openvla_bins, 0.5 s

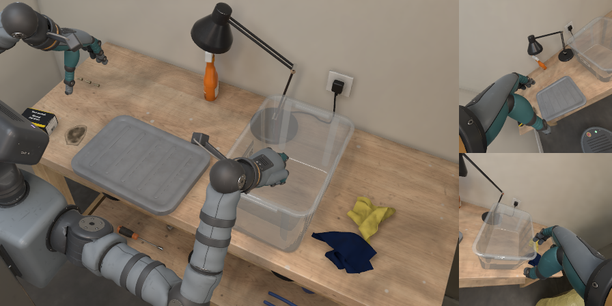R 67 54 1069, 1 44 90, 75 -60 28, 66, tips 15 8 125, 24 89 126, 6 89 125, -10 40 65, -21 39 59. L -319 -176 1094, 0 66 75, -46 67 -58, 96, tips 15 12 123, 21 -106 124, 4 -106 125, -13 -107 122, -28 -104 102. Camera 2134, 0 -66 -75

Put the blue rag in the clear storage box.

187 168 165 160 155 169 200 128 128 128 128 128 128 128 128 128 128 128 128 128 128 128 128 128 128 128 128 128 255 128 128 128 128 128 128 128 128 128 128 128 128 128 128 128
